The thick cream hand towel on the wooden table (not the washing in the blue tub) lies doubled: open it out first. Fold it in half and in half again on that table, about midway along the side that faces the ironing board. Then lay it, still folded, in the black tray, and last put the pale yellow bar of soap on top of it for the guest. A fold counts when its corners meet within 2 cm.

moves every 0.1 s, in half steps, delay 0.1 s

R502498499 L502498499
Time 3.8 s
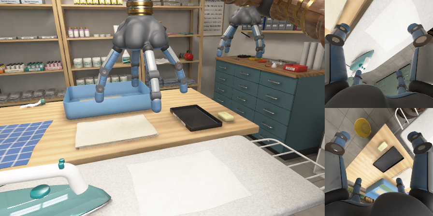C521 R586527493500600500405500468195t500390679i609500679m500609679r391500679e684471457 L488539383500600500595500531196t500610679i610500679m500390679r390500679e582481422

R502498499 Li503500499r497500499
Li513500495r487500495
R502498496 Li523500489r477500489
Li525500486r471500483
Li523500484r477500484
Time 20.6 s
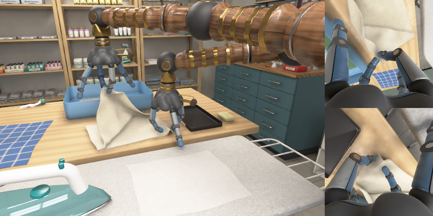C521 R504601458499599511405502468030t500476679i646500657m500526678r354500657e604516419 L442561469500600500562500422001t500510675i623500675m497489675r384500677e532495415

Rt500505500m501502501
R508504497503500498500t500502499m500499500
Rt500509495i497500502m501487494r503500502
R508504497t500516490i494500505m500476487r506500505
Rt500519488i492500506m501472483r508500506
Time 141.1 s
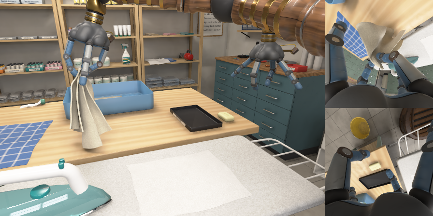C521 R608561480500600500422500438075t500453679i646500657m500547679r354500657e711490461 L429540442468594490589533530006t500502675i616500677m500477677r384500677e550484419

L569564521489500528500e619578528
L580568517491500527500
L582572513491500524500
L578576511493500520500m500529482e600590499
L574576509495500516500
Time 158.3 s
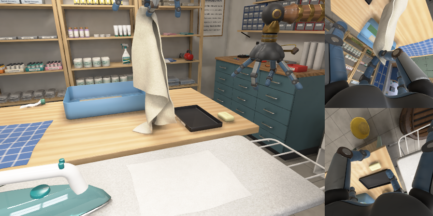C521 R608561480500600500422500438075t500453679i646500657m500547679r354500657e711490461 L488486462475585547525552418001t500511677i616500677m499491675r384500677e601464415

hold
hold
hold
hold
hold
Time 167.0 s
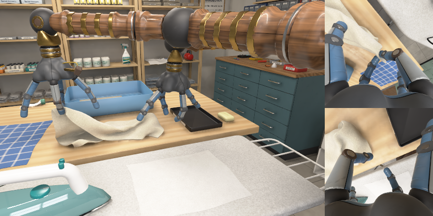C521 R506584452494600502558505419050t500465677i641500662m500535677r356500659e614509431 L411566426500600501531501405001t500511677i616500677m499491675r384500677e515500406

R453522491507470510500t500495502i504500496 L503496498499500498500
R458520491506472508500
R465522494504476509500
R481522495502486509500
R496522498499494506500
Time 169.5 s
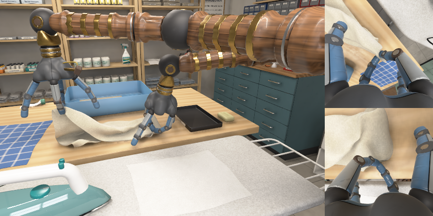C521 R491600450478596516577527442000t500489674i620500675m500503670r374500673e611518427 L412566426501600500531500405001t500511677i616500677m499490675r384500677e514501405

R503498498504500505500t500503501m500500503r505500502
Rt500502501i500500501m500501503r504500502
Rt500500501i504500498m500502503r499500499
Rt500503499i509500496m500499500
Rt500509494i510500495m500489493r495500497
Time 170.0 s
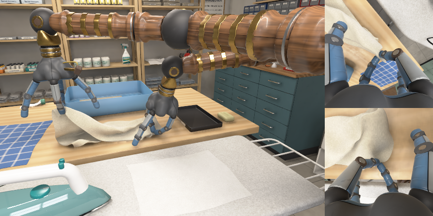C521 R491600450476595518576531443000t500489678i618500676m500507676r377500674e613518429 L412566426501600500531500405001t500511677i616500677m499490676r384500677e514501405

Rt500517489i506500497m500479485r499500499
Rt500517488i498500501m500476482r503500501
Ri494500503r505500503
Ri493500503r507500503
Ri494500503r506500503
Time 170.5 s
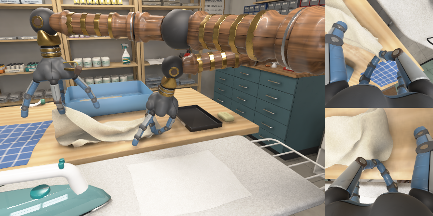C521 R492600450476595518576531443000t500492676i621500674m499505675r378500674e613518429 L412566426501600500531500405001t500511677i616500677m499490676r384500677e514501405

hold
Rr502500501
hold
Ri499500500
Rr501500500
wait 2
R504498499
hold
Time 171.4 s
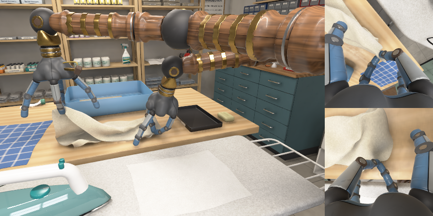C521 R492600450476595518576531443000t500492676i616500677m499505675r384500677e613518429 L412566426501600500531500405001t500510677i616500677m499490676r384500677e514501405

hold
hold
hold
hold
Lm501524482
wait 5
R508480497t500516489m501478483
R514466495t500505494i508500497m501490491r492500497
R516462495497502500500t500488501i520500489m501516501r480500489
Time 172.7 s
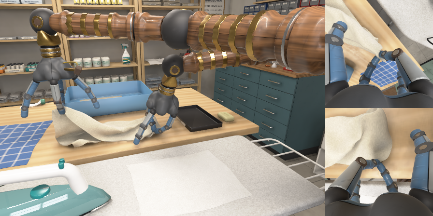C521 R492598450476595518576531443000t500492676i616500677m500505674r384500677e613517430 L411566426501600500531500405001t500510676i616500677m499490676r384500677e514501405

R521468494496506498500t500472503i523500486m500528504r477500486
R528470497494510495500i519500487m500534506r481500487
R532468499492514493500t500479502i514500489r486500489e501482502
R538470501490518490500i509500493r491500493e496480498
R545472503486522488500t500496500
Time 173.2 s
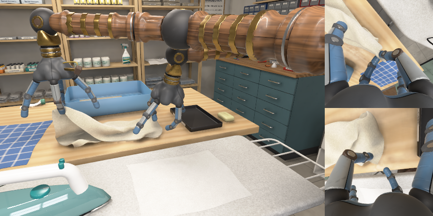C521 R500589450482597515571523433057t500461679i644500659m500538679r356500659e618510434 L412566426501600500531500405001t500510676i616500677m499490676r384500677e514501405

R549474505486526488500
R549476505485526486500
R548476504485524486500
R546476505486524485500
R541480504489520488500
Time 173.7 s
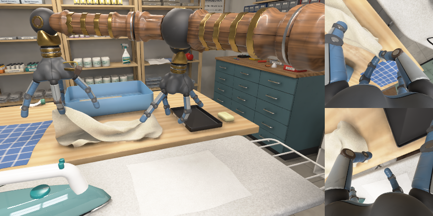C521 R512583451494600505556508417060t500460679i646500657m500540679r354500657e621508437 L412566426501600500531500405001t500510676i616500677m498490676r384500677e514500405

R531484501491516492500
R520490500494510495500
hold
hold
hold
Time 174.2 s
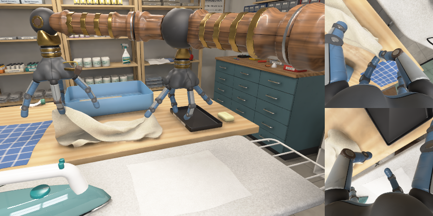C521 R517580452500600499547500412060t500460679i646500657m500540679r354500657e622507438 L412566426501600500531500405001t500510676i616500677m498490676r384500677e514500405

hold
hold
hold
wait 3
R490502497500510503500t500502499m500497499
R476508495499522506500t500505498i497500503m500493497r503500503
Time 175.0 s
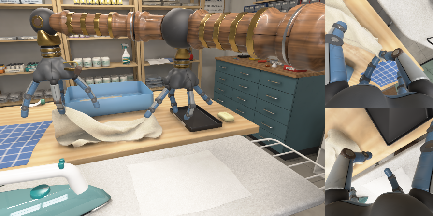C521 R517581452500600500547500412060t500460679i646500657m500540679r354500657e622507438 L412566426501600500531500405001t500510676i616500677m498490676r384500677e514500405

R468510494499528506500t500501500i499500500m500498500r501500500
R468510497499532506500t500503499i498500502m500495498r502500502
R466512495499532508500t500498502i502500498m500504502r498500498
R466512495499532508500t500499501m500503501
R468510494499532508500
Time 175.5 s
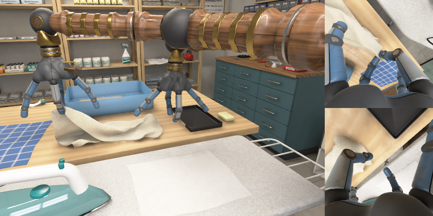C521 R508584451494600499522500402052t500463678i645500658m500535677r355500658e616510432 L411566426501600500531500405001t500510676i616500677m498490676r384500677e514500405

R466510495499532508500i502500498r498500498
R466512495500530507500
R465512494500530507500
R468510494499530508500
R471510495499528508500
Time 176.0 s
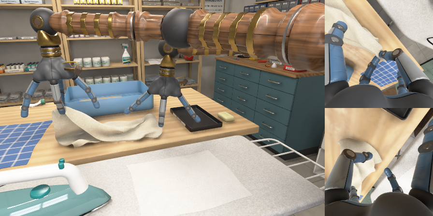C521 R497588450488599500491499400057t500462679i644500660m500538679r356500660e607513423 L412566426501600500531500405001t500510676i616500677m498490676r384500677e514500405

R482514496499520506500
R492516496501512504500
R499520498502506503500
R505524496502502503500
R505526494
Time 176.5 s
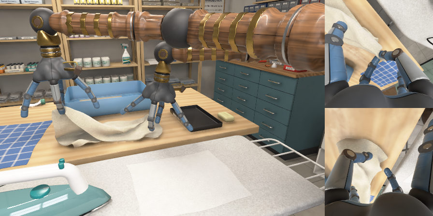C521 R491593450484599501475497403057t500462679i644500659m500538679r356500659e602516417 L412566426501600500531500405001t500510676i616500677m498490676r384500677e515500405

R505524496
R505524496
R509522496
R522514499500500497500e495506494
R534502502500500493500e495496496
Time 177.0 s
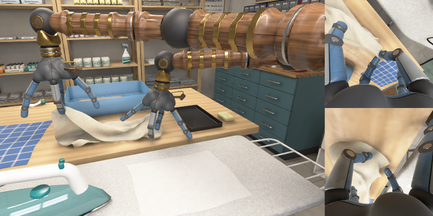C521 R491600450483599502475497403057t500462679i644500659m500538679r356500659e603520416 L411566426501600500531500405001t500510676i616500677m498490676r384500677e514500405

R540498503499500488500e490496487
R540500503500500487500t500498500
R537498499499500488500
R533498500497500490500
R522498499500500493500
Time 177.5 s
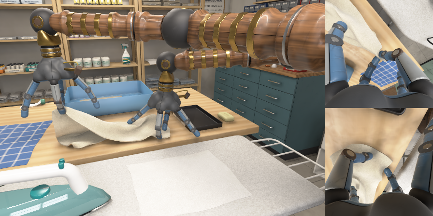C521 R499601451493600502474500403057t500462678i644500659m500538679r356500659e605519419 L412566426501600500531500405001t500510676i616500677m498490676r384500677e514500405

Rt500499501
hold
R508498497t500499501
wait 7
R508500497t500502500i502500498m500498500r498500498
Rt500504499m500495499
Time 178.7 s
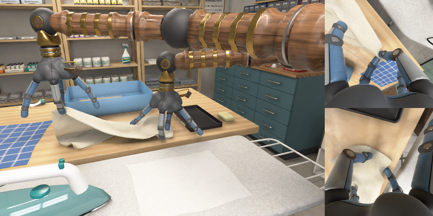C521 R501601451496600502475501403057t500461679i644500659m500538679r356500659e604519418 L412566426501600500531500405001t500510676i616500677m498490676r384500677e514500405

R507500500t500512495i499500501m500484493r501500501
Rt500519491i495500504m500473487r505500504
R506498498t500520490i492500506m500472485r508500506
R507496500t500513494i491500507m500481491r509500507
Rt500507498i492500506m500491497r508500506
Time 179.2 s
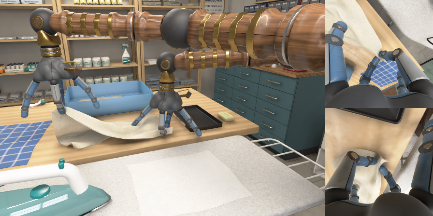C521 R502602452496600501475500403009t500482670i637500665m500511666r363500665e604519418 L412566426501600500531500405001t500510676i616500677m498490676r384500677e514500405

R509496498t500504500i492500505r508500505
R507496500t500506499i493500505m500495499r508500505
R507498500t500510497i494500504m500491498r506500504
R506498498t500510498i494500504m500491499r508500504
R507498500i499500501m500492500r506500504
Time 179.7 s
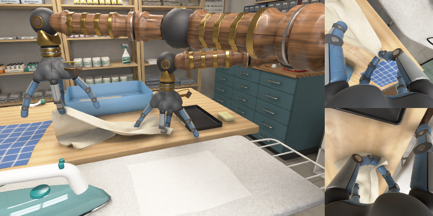C521 R502602453496600501474500403003t500485673i627500672m500507667r372500671e604519418 L412566426501600500531500405001t500510676i616500677m498490676r384500677e514500405

R509496498t500510497i499500500m500493499r504500502
R509498498t500510497i501500499m500494500r505500502
R510500500t500508498m500497502r503500501
R509500498t500505499i497500501m500500503r504500502
Rt500504499m500502503r505500502
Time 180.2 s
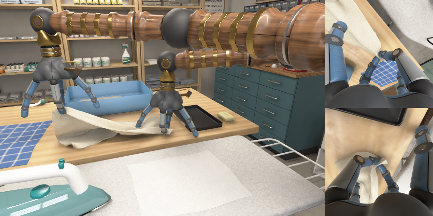C521 R502601453496600501475500403003t500485678i626500673m500508673r378500674e604519418 L412566426501600500531500405001t500510676i616500677m498490676r384500677e514500405

Rt500503499i498500501m500503503r502500501
Rt500502500i501500499m500504503r497500498
Rt500507497i506500497m500497499r492500495
Rt500514492i504500497m500485491r493500496
Rt500520487i499500500m500475483r499500500
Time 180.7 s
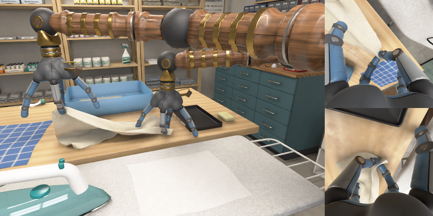C521 R502601454496600501475500403004t500487678i626500672m500511676r376500673e604519418 L412566426501600500531500405001t500510676i616500677m498490676r384500677e514500405

Ri496500502r505500503
Ri493500504m500476483r508500504
Ri493500504
Ri494500503r506500503
hold
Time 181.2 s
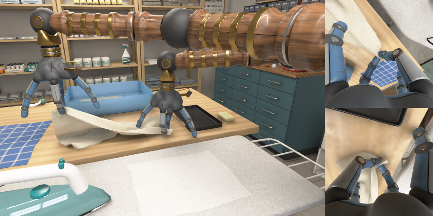C521 R502601453496600501475500403002t500488677i619500676m500510675r380500675e604519418 L412566426501600500531500405001t500510676i616500677m498490676r384500677e514500405

Ri497500501r504500502
Rr504500502
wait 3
Le491490492
Le490476490
Le490474490
Le489472488
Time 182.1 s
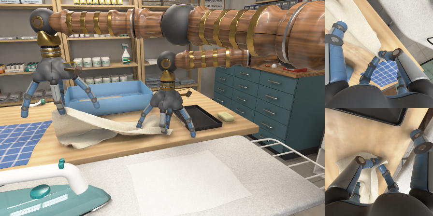C521 R502601453496600501475500403002t500488677i615500677m500510675r382500676e604519419 L412566426501600500531500405001t500510676i616500677m498490676r384500677e514497405

R508502497 Le490472487
R508502497500500500500 L503496498e486474485
Le485474484
R508496497500498500500 L502492499e485480484
R509476498500494500500 L497480500e481486482
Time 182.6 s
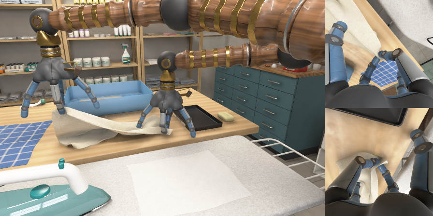C521 R502601453496600501475500403002t500488677i615500677m500510675r382500676e604518419 L412566426501600500531500405001t500510676i616500677m498490676r384500677e514486403

R512454499502488499500 L493468498e478496481
R513432500503482498500 L494458495e481500482
R514422502503480498500 L494454492e479494479
R513418500502480499500 L495444486
R512416499500478497500 L495438481
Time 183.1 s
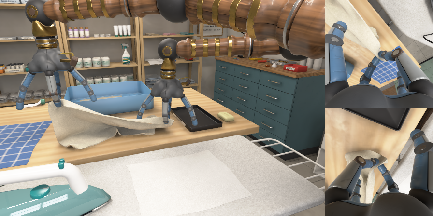C521 R503588455496600503487503401002t500488677i615500677m499509675r384500677e607512423 L409558426500600500531500405001t500510677i616500677m497490676r384500677e511482400

R513412498500478497500 L496436478
R515408494499478498500e491450492 L498436474
R517404492498478497500 L504438469e492476483
R517398490498478497500 L508444464e498474487
R519402488498480497500 L513450458e504476492
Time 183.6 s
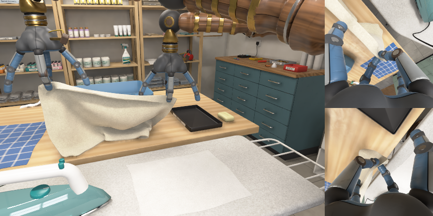C521 R506563454498600502509503400002t500488677i615500677m499509675r384500677e609498426 L408541420500600500531500405001t500510677i616500677m497490676r384500677e511474397

R518408484499480498500 L518458454e506478495
R520416470499484498500 L519460453
R523426457499490498500 L520460450
R525434443499492498500 L519462448e508474491
R526438435499494498500 L520462450e509468488
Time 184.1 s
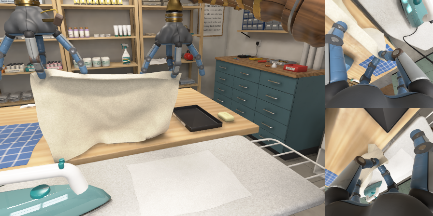C521 R510539448499600501525501403002t500488677i615500677m499509675r384500677e613486427 L411530407500600500531500405001t500511677i616500677m497490675r384500677e516464397

R526442432497496500500 L520464450e507474490
R525442433497496500500 L516466455
R524448442499496498500 L515470464m503524483
R520456450499496498500 L514478469
R515466461 L511482474e501488492
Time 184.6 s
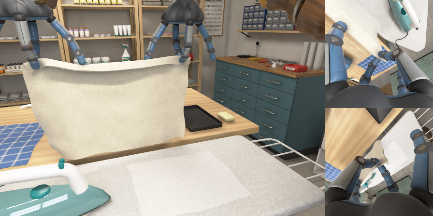C521 R516523430499600501530501405002t500488677i615500677m499509675r384500677e619478430 L415521395500600501531500405000t500511677i616500677m497490675r384500677e520455395

R513476470497498500500 L508484481e499486488
R509486486 Le494496492
R505494496499500498500 L505496496
hold
hold
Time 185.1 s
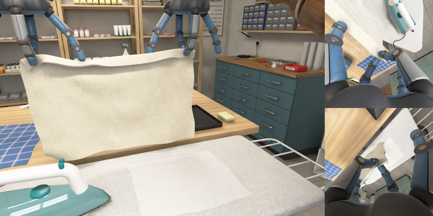C521 R518518424500600500531500405002t500488677i615500677m499509675r384500677e619475430 L417518391501600500531500405000t500511677i616500677m497490675r384500677e521451393

hold
hold
R500512513 L498510514e487532510
R493530530 L491528532e481560522
R488544547 L485544546e474578525
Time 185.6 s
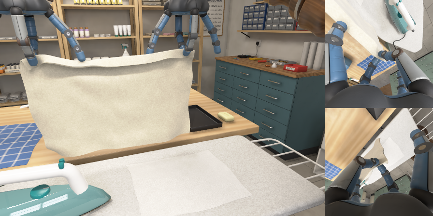C521 R518519425500600500531500405002t500488677i615500677m499509675r384500677e619476430 L416519392500600500531500405000t500511677i616500677m497491675r384500677e521453394

R484550558 L482550556e473572518
R481552565 L481552565e470562507
R480552570 L481552567e469556499
R482554572502500503500 L480554570502500503500e465550494
R482556572506500505500 L479556571505500504500
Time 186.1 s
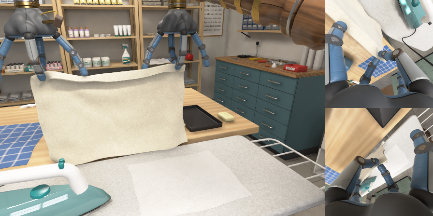C521 R512533442501600499531499405002t500488677i615500677m499509675r384500677e613483427 L411533409501600499531499405000t500511677i616500677m497491675r384500677e515470398

R480562570512500509500 L479558571506500505500
R482564569517500512500 L479564569510500507500
R482564566520500513500 L481564567512500509500
R484564568521500514500 L481562565512498509500
R484564565521500514500e498534504 L480560566513500508500e465548477
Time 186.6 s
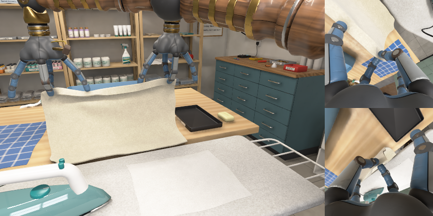C521 R505551463494599509531510406002t500488677i615500677m499509675r384500677e610493425 L404551429497600504531505405001t500511677i616500677m497490675r384500677e508483397

R482560566521500514500 L480560566514500509500
R483554563522500516500 L480552563517500512500
R484548562525500516500 L482546562520500513500
R486542564526500518500 L483538560524500515500
R484540562526500518500 L483538560526500515500
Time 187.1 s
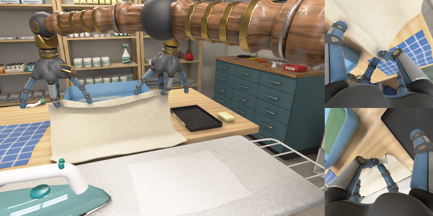C521 R498569484481594530528534410002t500487678i615500677m499508674r384500677e612503429 L397569450489598519530521407001t500511677i616500677m497490676r384500677e502496395

R486538558525500516500 L484534558525498516500
R485536554525500516500 L483532550524498515500e498530497
R490528543521500514500 L487524542520500513500e493524490
R495518529514500512500e492522489 L490514530516500511500
R500506513508500507500e487512490 L497504512e492522493
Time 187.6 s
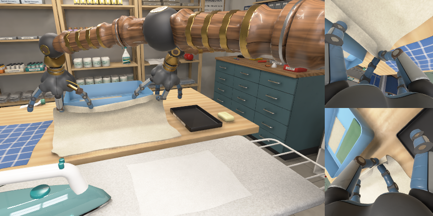C521 R493578498471584547523553419001t500487678i615500677m499508674r384500677e613510430 L392579465479591536527541413001t500510676i616500677m497490676r384500677e503501396

R504496502 Le493520490
hold
hold
hold
R505498496
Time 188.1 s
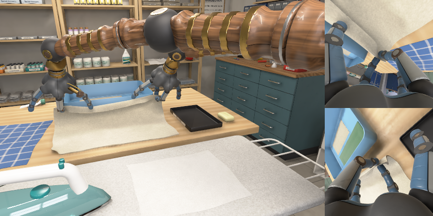C521 R492579501468581549522557421001t500487678i615500677m499508674r384500677e614510430 L391579467477589539526545414001t500510676i616500676m497490676r384500677e503502396

hold
L505496496
hold
hold
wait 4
Le485506484
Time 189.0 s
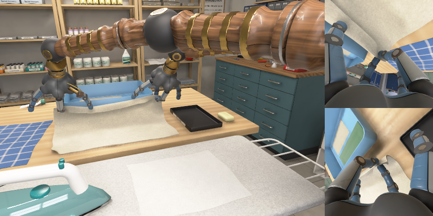C521 R492579501468581549522557421001t500487678i615500677m499508674r384500677e614510430 L391580467477589539526545414001t500510676i616500677m497490676r384500677e503502396

hold
R506494495 L504490495e485502484
R509480486496500498500 L508480484496500498500e489500486
R514464472491500494500 L511462472492500496500
R519446458486500491500 L517446460487500492500
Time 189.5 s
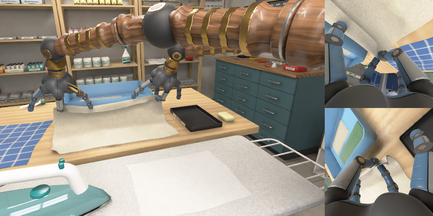C521 R493578500469582548522556420001t500487678i615500677m499508674r384500677e614509431 L391578466477590538526544414001t500510676i616500676m497490676r384500677e503498396

R523436450482500489500 L521434449483500490500
R522430446480500487500 L522428443480498490500
R522428443480500487500 L522426443479500489500
R524428442479500489500 L524428442479500489500
R522428440478500487500 L522428440482500489500e475478471
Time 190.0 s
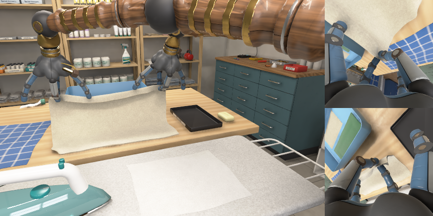C521 R497562486477591535527540412001t500487678i615500677m498508674r384500677e614499431 L396562453485596524529528408001t500511677i616500676m497490676r384500677e504489395

R524428439480500487500 L525428441483500490500e481472475
R524430436483500488500 L524426436486500491500
R526430438484500489500e476462465 L526428435487500492500
R527432437484500489500e477464467 L526430435487500492500
R527430437484500489500e472466463 L526432438487500492500
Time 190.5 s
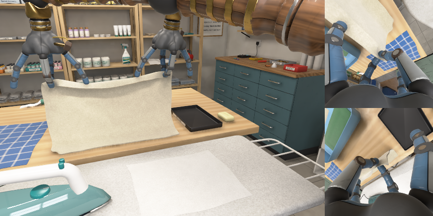C521 R503543470487597519530522407001t500487678i615500677m499508674r384500677e612488427 L401543436493599511531512406001t500511677i616500677m497490676r384500677e506477394

R524434436484500489500 L524432439487500492500
R523442435486500491500 L524440436490500493500
R525450433488500491500 L525446433491500494500
R528462434490500493500 L528458434e512474499
R529470433494500495500 L528468434e520472503
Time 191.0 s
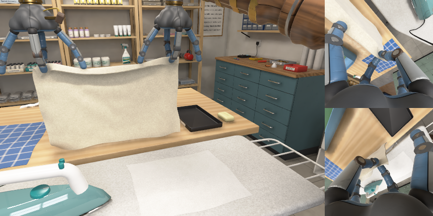C521 R508527452495600507531508405001t500487678i615500677m499508674r384500677e612480424 L407527419499600502531502405001t500511677i616500677m497490675r384500677e510467393

R530476430495500496500 L528474431e518470501
R527480429495500496500 L527476429e518468497
R525482431495500496500e504492502 L525478431e514474495
R523482435495500496500e502492499 L525480433e510480497
R521484444495500496500e499496498 L521482444e506488498
